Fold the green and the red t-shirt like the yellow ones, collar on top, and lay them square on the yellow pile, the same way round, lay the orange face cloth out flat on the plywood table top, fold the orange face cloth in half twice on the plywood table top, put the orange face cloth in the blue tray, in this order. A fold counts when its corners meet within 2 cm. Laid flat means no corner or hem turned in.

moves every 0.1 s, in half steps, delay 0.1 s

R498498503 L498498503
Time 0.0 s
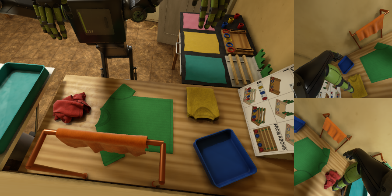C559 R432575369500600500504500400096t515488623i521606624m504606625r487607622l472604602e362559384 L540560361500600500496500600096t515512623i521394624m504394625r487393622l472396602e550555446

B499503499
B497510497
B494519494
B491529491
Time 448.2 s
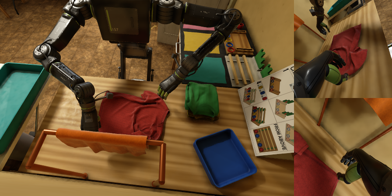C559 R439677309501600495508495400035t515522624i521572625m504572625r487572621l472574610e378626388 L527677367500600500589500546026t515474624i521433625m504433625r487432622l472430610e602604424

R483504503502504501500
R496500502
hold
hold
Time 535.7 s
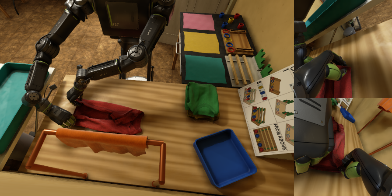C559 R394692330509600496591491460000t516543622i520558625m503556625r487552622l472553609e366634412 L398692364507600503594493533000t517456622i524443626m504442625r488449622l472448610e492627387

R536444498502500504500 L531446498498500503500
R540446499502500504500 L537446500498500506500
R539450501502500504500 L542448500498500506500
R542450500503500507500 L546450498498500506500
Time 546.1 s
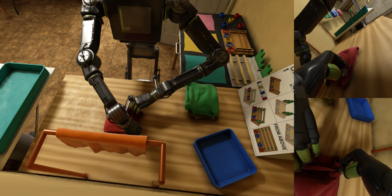C559 R482692315474596512587529461000t517542622i521558625m504556624r487554622l472555609e432626379 L485691349462591486586541531000t516456622i522442626m504442625r487447622l472445610e590632389

Rt498482502i500511500m500512501l500510500 Lt499519502i499489499m500490500r500485500l500489500
Rt499483502m500509501r500509500l500508500 Lt499517502
Rt500493500i500504500m500503500r500506500l500506500 Lt500507501i500496501m500497501l501495500
Rt500499500l500504500 Lt500501500
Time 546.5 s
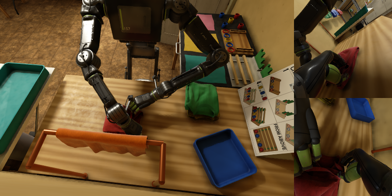C559 R482692315474596512587529461029t515525624i521568625m504568625r487566622l472567609e432626379 L485691349462591486586541531028t515475624i521432625m504432625r487432622l472434610e590632389

Ri500499500
Rt500501500 Li500501500
hold
R503496502 L503496502
R510496503498502499500 L512496501
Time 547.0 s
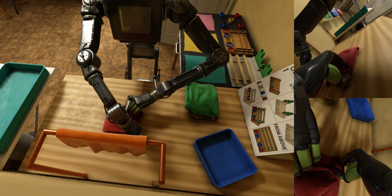C559 R482692315474596512587529461027t515526624i521567625m504568625r487568622l472570609e432626379 L485691349462591486586541531027t515474624i521433626m504432626r487432622l473430610e590631389

R519490501498504496500e512488497 L520490500502500497500
R527482500497504493500e512484497 L527482500503500495500
R523470499496502492500 L522472501503500492500e510454490
R512462504494500491500 L510466503504500488500
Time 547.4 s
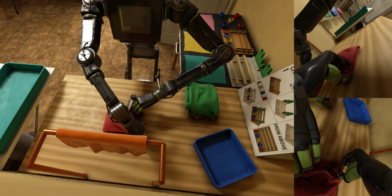C559 R487689314478597511587525458027t515526624i521567625m504568625r487568622l472570609e433624378 L491688349465593488587537531027t515474624i521433626m504432626r487432622l473430610e593623388

R502456504496500492500 L499458502504500488500
R498456503497500493500 L496456502503500490500
R499462504498500496500 L496460502503500492500
R498470503498500496500 L498468503503500492500
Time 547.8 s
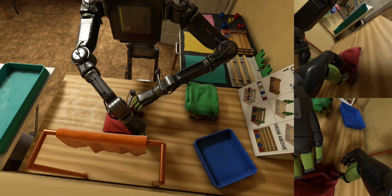C559 R488680314482598508588519458027t515526624i521567625m504568625r487568622l472570609e427621377 L491680349472595490590530532027t515474624i521433626m504432626r487432622l473430610e594618387

R500480503 L498480503
R498490503
hold
hold
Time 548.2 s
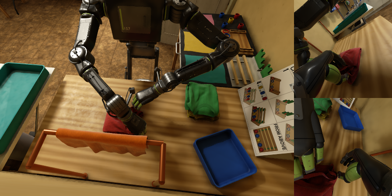C559 R488678314483598507589518458027t515526624i521567625m504568625r487568622l472570609e426620377 L491678349474596491590528532027t515474624i521433626m504432626r487432622l473430610e593617386

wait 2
R482492504500506497500t500499500i500501500m500501500r500501500l500502500 L504492501501500498500t500501501i500499500m500499500r500499500l500499500
R461484506498514496500t500496500i500504500m500504500r500504500l500504500 L512486497502502494500t500504501i500496500m500496500r500496500l500496500
R440476511496524495500e421490510 L519480494501502491500t500503500
R430470519497528493500t500495500i500505500m500504500r500505500l500505500 L524478490503502490500t500504500i500495500m500496500r500495500l500495499
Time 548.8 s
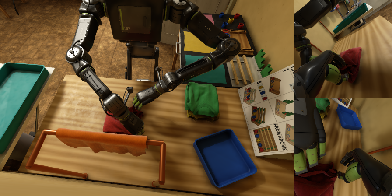C559 R483676315486599507586516451031t515524624i521569625m504570625r487570622l472572609e415620379 L494676348476597492591525532031t515476625i521431626m504430626r487430622l473428610e594614386

R428472522497530493500 L527478490504504491500r500497500
R433476521496532495500t500497500i500503500m500503500r500503500l500503500 L528478488504504491500t500503500i500497500m500497500r500497500l500497500
R443482521496532495500m500502500 L527482487503504490500
R450486521496532495500 L522486486501504491500e498484496
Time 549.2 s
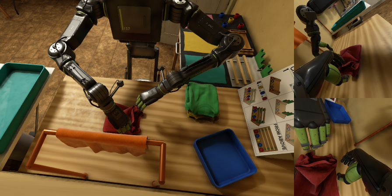C559 R468670319492599507572511432039t515520624i521574625m504574625r487574622l472576609e397618385 L500672345483598495594517530038t515480625i521426626m504426626r487425622l473423609e596610387

R453492521497532498500 L519490484503506492500
R455496522498532499500 L516494484503506492500
R461498524498532499500 L514496483500506493500
R466496527498532499500 L516494482500506493500
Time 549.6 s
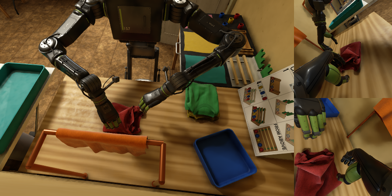C559 R459669323496600506554507416040t515519624i521574625m504574625r487575622l472577609e387618391 L504670341489599497596511526040t515480625i521426626m504425626r487425622l473423610e595608386

R467496528498532499500 L514494480503506492500
R470498528498532499500 L512494479502508494500
R472498529498532499500 L511494478500508493500
R474498533498532499500e481498516 L512496477500508493500
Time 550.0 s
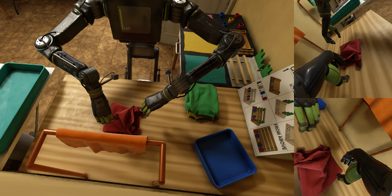C559 R452669329498600505532505405040t515519624i521574625m504574625r487575622l472577609e381619396 L508670336494600499598506521040t515480625i521426626m504425626r487425622l473423610e593608384

R480498535498532499500 L510494475501510496500
R483498534497532500500 L507496476501510496500
R487498535499532502500 L507496473501510496500
R490498535500530500500 L506496475501510496500
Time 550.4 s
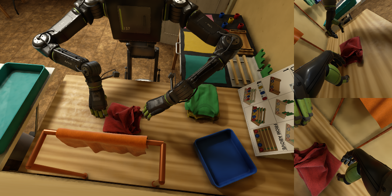C559 R448669336500600503508503400040t515519624i521574625m504574625r487575622l472577609e379620398 L510669331498600500599502514040t515480625i521426626m504425626r487425622l473423610e589609381

R496498529500524500500 L504498478500508497500
R499498522500518500500 L500498486500506497500
R501498513502510501500
L500496500
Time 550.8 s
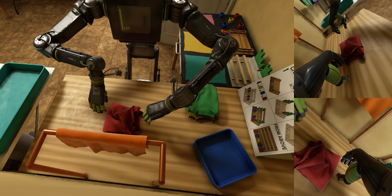C559 R447669342501600503491503400040t515519624i521574625m504574625r487575622l472577609e379621399 L511669326500600500600500508040t515480625i521426626m504425626r487425622l473423610e586609379

hold
hold
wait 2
R502498501 L502498501
hold
